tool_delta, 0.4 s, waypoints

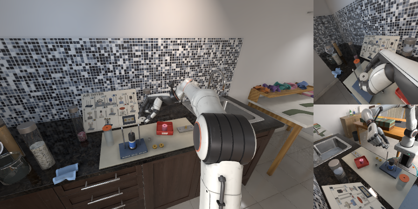R -74 392 597, -55 70 -46, -64 0 77, 18, tips 22 38 176, 21 92 178, 9 64 89, -14 61 79, -31 59 72. Camera 618, 0 46 89, 100 0 0

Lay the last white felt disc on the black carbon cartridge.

R529535540510501490484t501509498i501491498m500500500r500500500l501500500
